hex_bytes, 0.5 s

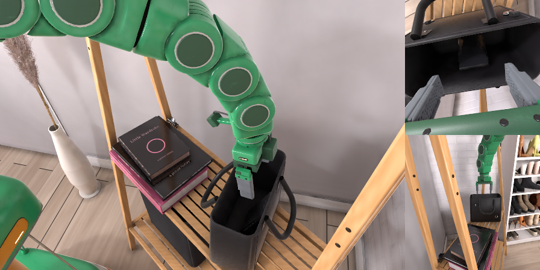R 85 590 403, 12 99 -5, 43 0 90, 94. Camera 835, -4 75 66, 100 5 0

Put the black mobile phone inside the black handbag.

7E77F45BD802973802014
